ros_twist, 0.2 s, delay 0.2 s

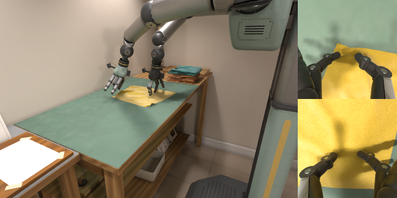R 546 -63 838, 14 0 -99, -1 -100 0, 42, tips 0 -31 145, 23 103 129, 0 29 147, -23 102 129. L 726 60 870, 30 11 -95, 17 -98 -6, 30, tips 0 25 145, 23 -101 131, 0 -23 146, -23 -101 130. Base. Camera 42 884 1207, 46 -81 -36, -87 -49 -1

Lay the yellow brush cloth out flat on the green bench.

right_twist: {linear: {x: 0.000, y: 0.000, z: 0.000}, angular: {x: 0.00, y: 0.00, z: 0.00}}
right_gripper: {position: 0.044}
right_thumb: {thumb_x: 0.000, thumb_y: 0.000, thumb_z: 0.000}
right_index: {index_x: 0.000, index_y: 0.000, index_z: 0.000}
right_middle: {middle_x: 0.000, middle_y: 0.000, middle_z: 0.000}
right_ring: {ring_x: 0.000, ring_y: 0.000, ring_z: 0.000}
left_twist: {linear: {x: 0.003, y: -0.001, z: -0.020}, angular: {x: 0.00, y: 0.00, z: 0.00}}
left_gripper: {position: 0.030}
left_thumb: {thumb_x: 0.000, thumb_y: 0.000, thumb_z: 0.000}
left_index: {index_x: 0.000, index_y: 0.000, index_z: 0.000}
left_middle: {middle_x: 0.000, middle_y: 0.000, middle_z: 0.000}
left_ring: {ring_x: 0.000, ring_y: 0.000, ring_z: 0.000}
cmd_vel: {linear: {x: 0.000, y: 0.000}, angular: {z: 0.00}}
